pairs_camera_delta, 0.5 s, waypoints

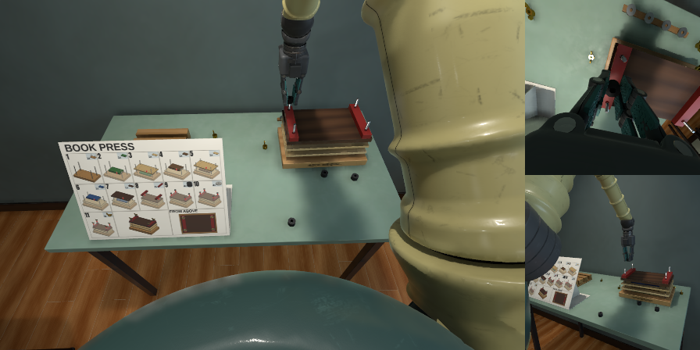R 90 -257 828, 0 63 78, 100 -5 3, 20. Head -14 52. Camera 723, 0 -62 -78

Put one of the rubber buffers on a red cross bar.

position x=+9 y=-20 z=+44 rotation rx=+0.6 ry=+0.0 rz=+0.0 grip=-20
